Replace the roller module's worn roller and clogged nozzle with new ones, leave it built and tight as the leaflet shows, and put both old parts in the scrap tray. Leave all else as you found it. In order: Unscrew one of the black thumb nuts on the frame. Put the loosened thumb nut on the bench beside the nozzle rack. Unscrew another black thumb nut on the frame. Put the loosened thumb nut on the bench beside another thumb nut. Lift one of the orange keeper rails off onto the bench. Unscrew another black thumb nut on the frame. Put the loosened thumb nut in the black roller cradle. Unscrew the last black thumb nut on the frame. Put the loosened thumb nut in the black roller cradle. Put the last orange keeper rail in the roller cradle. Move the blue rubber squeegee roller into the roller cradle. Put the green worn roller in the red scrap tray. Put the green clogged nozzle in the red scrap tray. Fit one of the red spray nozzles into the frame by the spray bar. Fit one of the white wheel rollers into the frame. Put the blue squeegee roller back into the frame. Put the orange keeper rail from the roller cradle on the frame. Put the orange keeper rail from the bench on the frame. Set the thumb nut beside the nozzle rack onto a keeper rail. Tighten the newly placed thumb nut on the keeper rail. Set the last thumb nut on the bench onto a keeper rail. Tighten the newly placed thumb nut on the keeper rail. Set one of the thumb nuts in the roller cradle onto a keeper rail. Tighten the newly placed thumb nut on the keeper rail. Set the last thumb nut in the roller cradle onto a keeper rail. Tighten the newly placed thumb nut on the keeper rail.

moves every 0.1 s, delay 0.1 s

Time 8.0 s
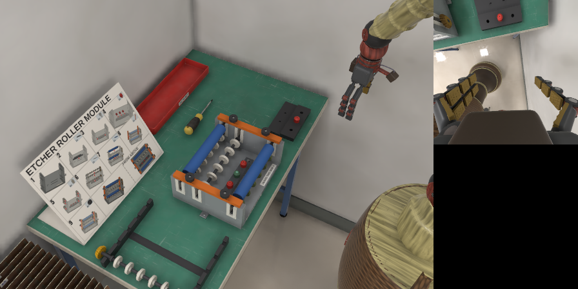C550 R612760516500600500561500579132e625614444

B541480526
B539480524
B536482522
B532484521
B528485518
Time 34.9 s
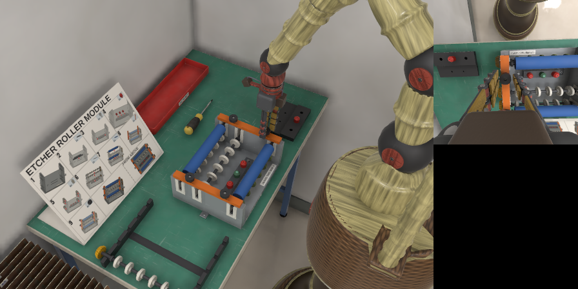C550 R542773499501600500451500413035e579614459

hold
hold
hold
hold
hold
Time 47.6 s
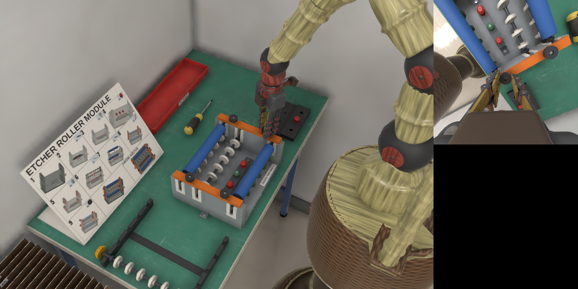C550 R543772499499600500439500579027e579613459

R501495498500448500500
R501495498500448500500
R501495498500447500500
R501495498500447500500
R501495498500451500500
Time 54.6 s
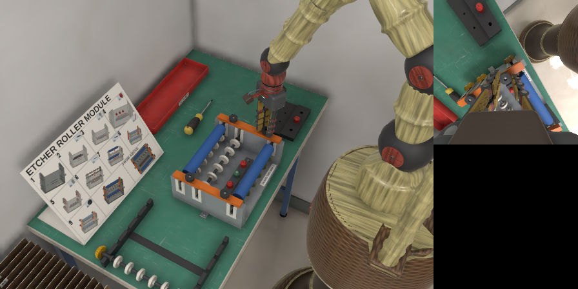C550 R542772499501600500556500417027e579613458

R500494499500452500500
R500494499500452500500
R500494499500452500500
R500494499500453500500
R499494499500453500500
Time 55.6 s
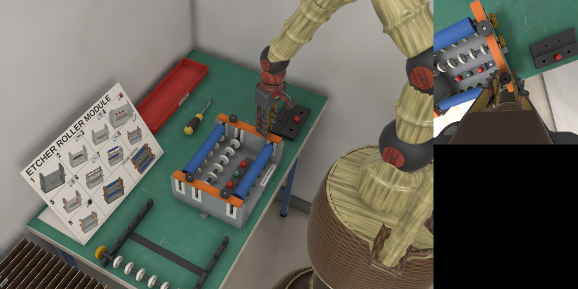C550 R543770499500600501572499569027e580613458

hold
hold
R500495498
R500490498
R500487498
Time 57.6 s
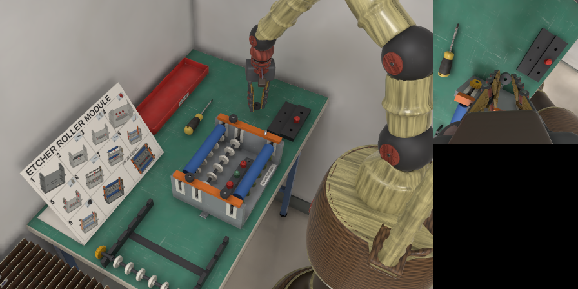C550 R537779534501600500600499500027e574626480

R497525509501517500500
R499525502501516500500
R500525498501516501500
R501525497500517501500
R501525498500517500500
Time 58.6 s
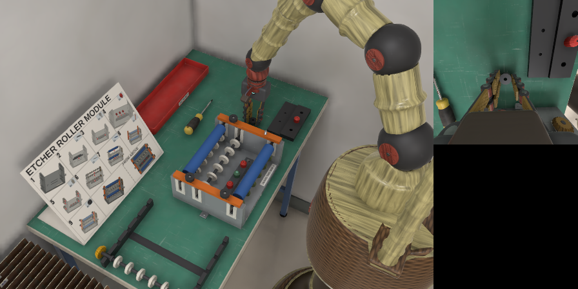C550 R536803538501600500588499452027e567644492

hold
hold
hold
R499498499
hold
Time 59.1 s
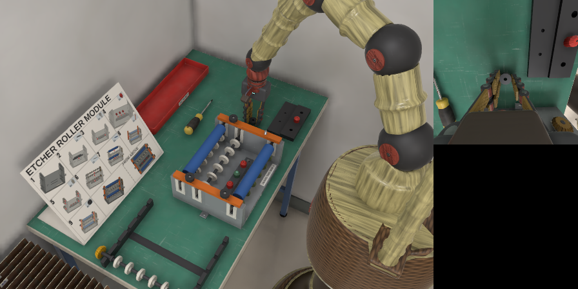C550 R536802538501600500588499452027e567644492

hold
hold
R501502498
R501506498
R501507499
R500505499
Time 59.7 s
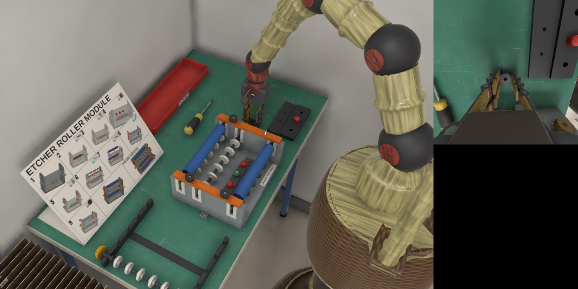C550 R536805538501600500588499452027e566645492

R500503499
hold
hold
R500501499500501500517
R500500499
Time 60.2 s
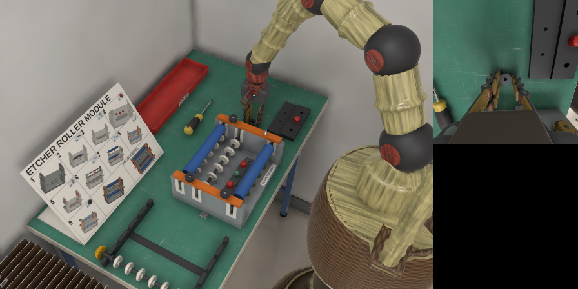C550 R536805538501600500588499452027e566646493

hold
hold
hold
hold
hold
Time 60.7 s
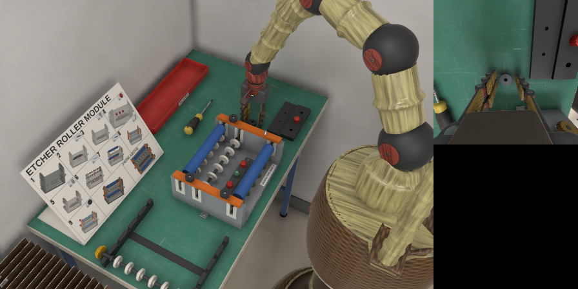C550 R536806538501600500587499451044e566647493

hold
hold
hold
R501484499500504500500
R501469499500509500500
R500462499501512501500
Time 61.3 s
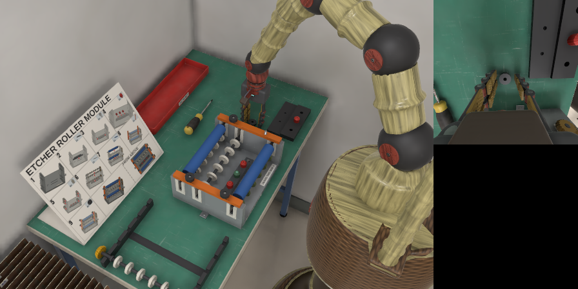C550 R536804538501600500586499449044e567645492

R500465497500512500500
R498470496499513500500
R495476495500515500500
R494478493500516500500
R494477492500516500500
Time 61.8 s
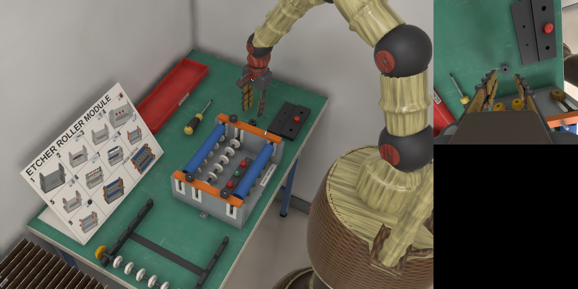C550 R535788537500600501573500432044e570633485

R495477492499516500500
R495478492499516500500
R495478493500516500500
R494477494500516500500
R494477493500516500500
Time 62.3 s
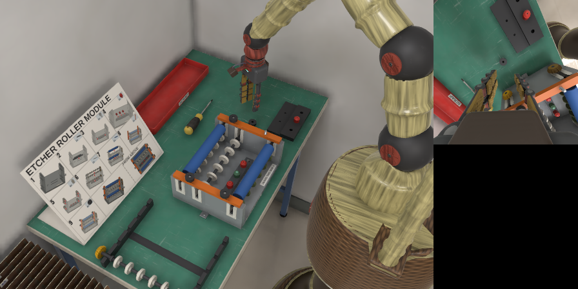C550 R532776533500600500549500413044e572626478

R494479492500516499500
R492486488499516499500
R489493484499516500500
R488497483500516500500
R488498483500516500500
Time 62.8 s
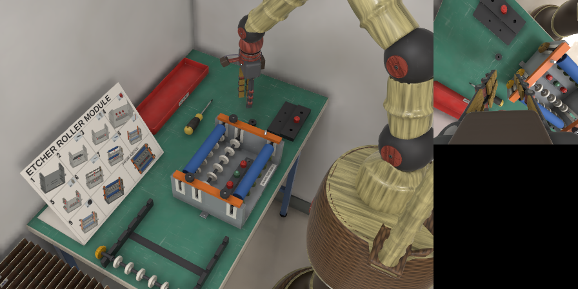C550 R527767528501600500517500401044e572621473

R489498482500516501500
R489497481500517501500
R489496481500517500500
R489496483500516500500
R489497483500516500500
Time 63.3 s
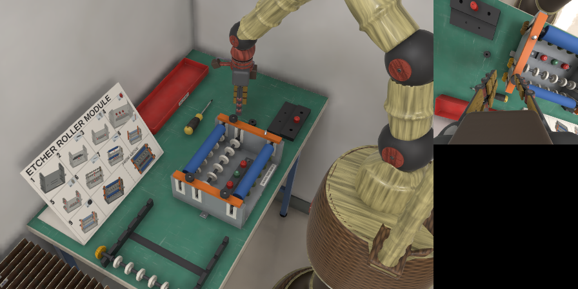C550 R520766519501600500485500401044e569620468

R490499484500516500500
R494505490500513500500
R498511497499510501500
R501515500499509501500
R501514501500509500500
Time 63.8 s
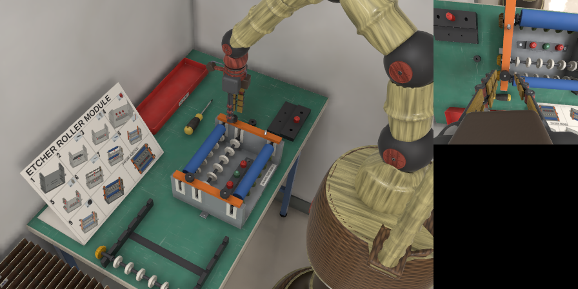C550 R516769513501600500460500408044e566621466

R501507500
hold
R501498498500500501500
hold
hold
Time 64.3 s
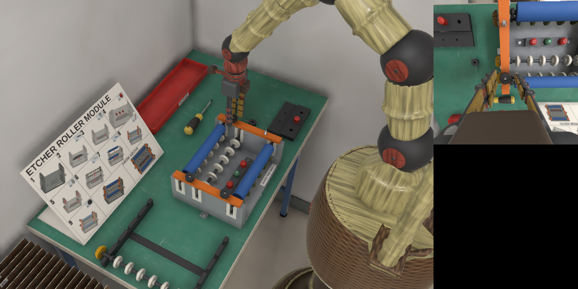C550 R516773513501600499453500412044e565623467

hold
R501499501500500500474
hold
hold
R501498499
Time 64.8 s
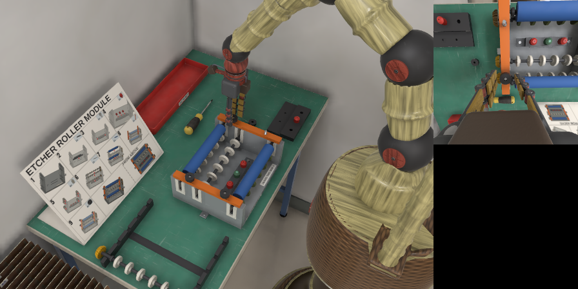C550 R516773514501600499453500412044e565623468

hold
hold
hold
hold
hold
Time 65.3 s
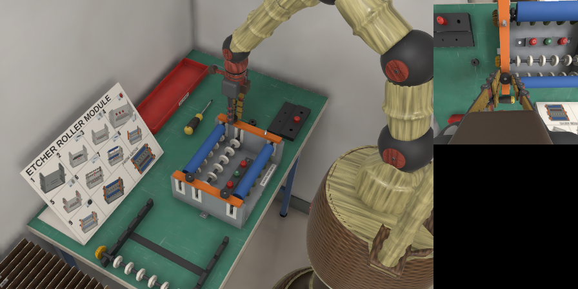C550 R516773513500600499453500412027e565623468

hold
R501498499501497500500
R501498499501479500500
R501498500500459500500
R501498500500450500500
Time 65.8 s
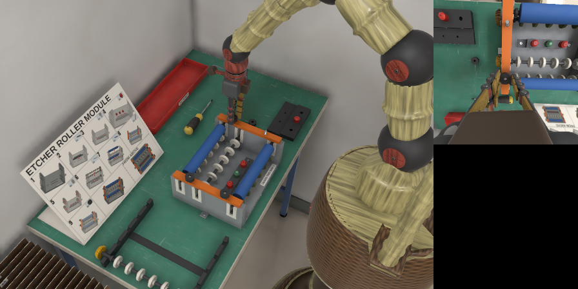C550 R516773513500600499458500409027e565623467

R501498500500449500500
R500498500500449500500
R500498499500449500500
R500498499500450500500
R500498499500450500500
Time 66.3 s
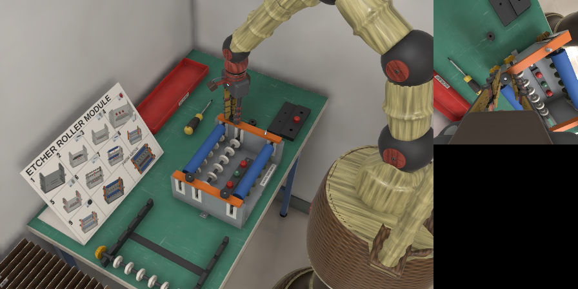C550 R516773513501600500556500417027e565623468

R500498499500449500500
R500498499500449500500
R500499499500449500500
R500499499500449500500
R500499499500449500500
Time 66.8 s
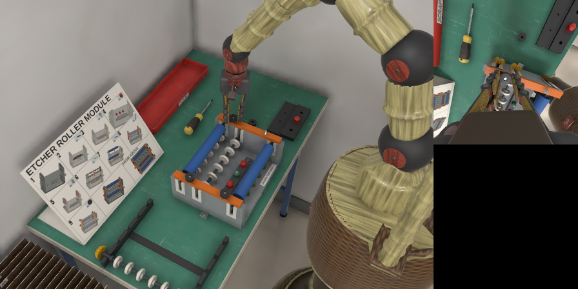C550 R517773513500600501600500498027e565623467

R500499499500449500500
R500499499500449500500
R500499498500450500500
R500499498500450500500
R500499498500449500500
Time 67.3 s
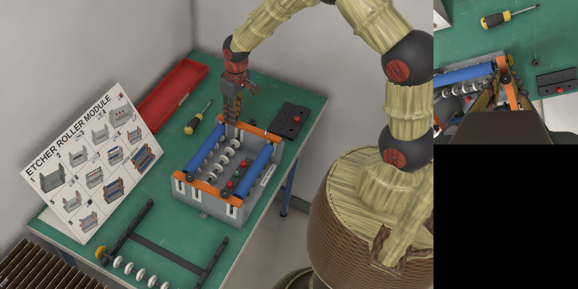C550 R517773514500600501567500575027e565623468

R500499498500449500500
R501499498500449500500
R501499498500449500500
R501499498500449500500
R501499498500449500500
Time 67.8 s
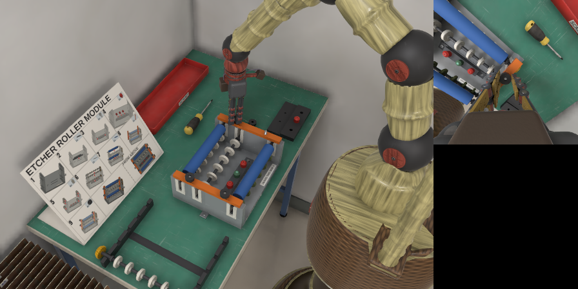C550 R516773514499600500468500595027e565623468

R501499498500449500500
R501499498500450500500
R501499498500450500500
R502499498500449500500
R502499498500449500500
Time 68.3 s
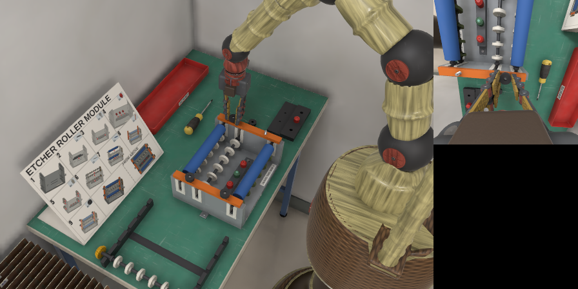C550 R516773514500600499407500538027e565623467

R501499499500449500500
R501499499500453500500
R501499499500470500500
hold
hold
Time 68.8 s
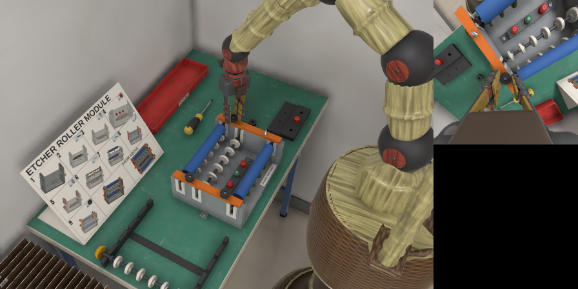C550 R516773514500600500414500449027e565623467

hold
R501499499500500500515
hold
hold
hold
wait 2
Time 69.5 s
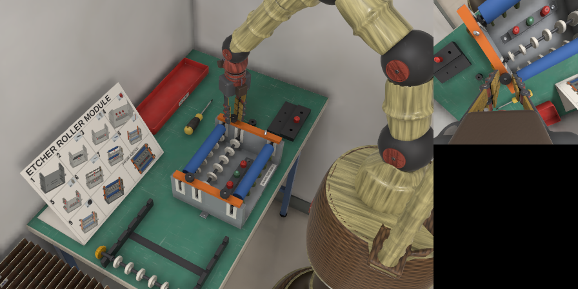C550 R516773514501600499415500447033e565623467

hold
hold
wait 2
R501497499500512500500
R501497499500532500500
R501498500500546500500
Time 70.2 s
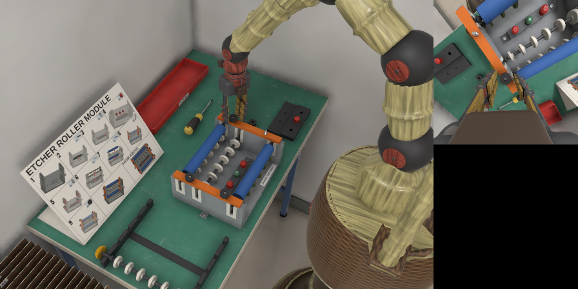C550 R516773514501600499414500449042e565623467

R501499500500550500500
R501499499500550500500
R501499499500551500500
R501498499501551500500
R501498499501551500500
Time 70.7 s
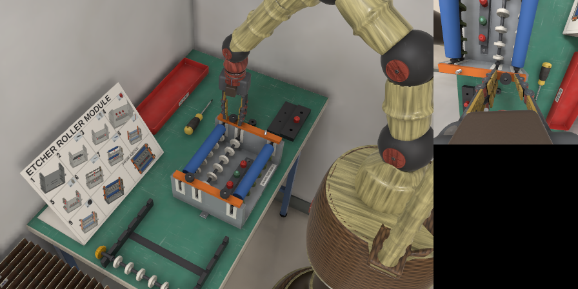C550 R516773514500600499409500542042e565623467

R501498499500551500500
R501499499500550500500
R501499500500550500500
R501498499500551500500
R501498499500551500500
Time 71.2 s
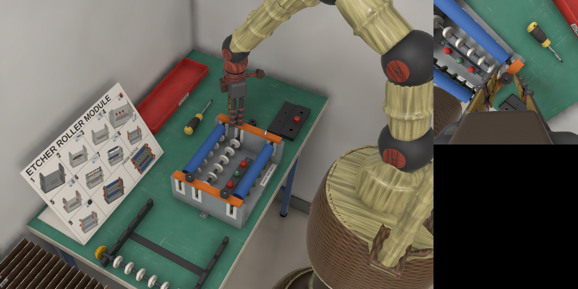C550 R517773514500600500482500598042e565623467

R501498499500551500500
R501498499500551500500
R500498500500550500500
R501499500500550500500
R501499499500551500500
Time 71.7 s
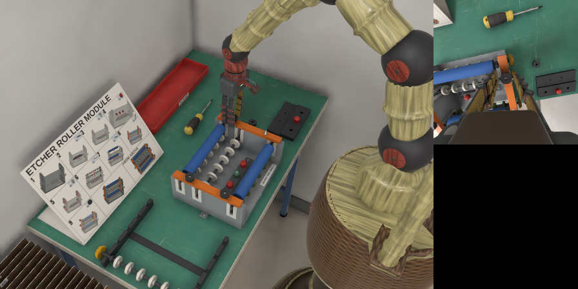C550 R517773513500600500563500577042e565623467

R501499499500551500500
R501498499501550500500
R501498499501550500500
R501498499500551501500
R501499499500551501500
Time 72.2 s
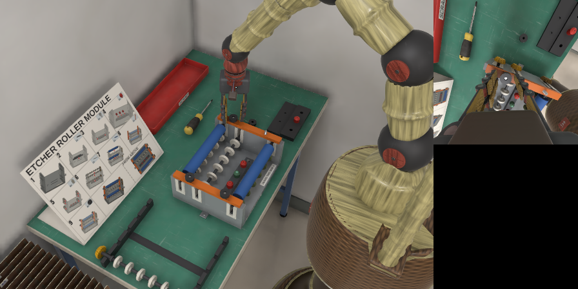C550 R516773513501600501599499483042e565623467

R501499499500551500500
R501498500500551500500
R500498500500550500500
R501498499500550500500
R501499499500551500500
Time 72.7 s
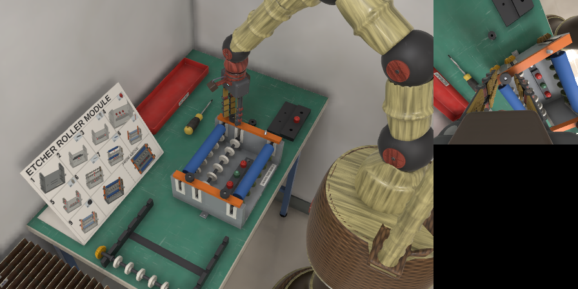C550 R516773513501600500543500410042e565623467

R501499499500551500500
R501498499500551500500
R501498499501539500500
R501498499501519500500
R501499499
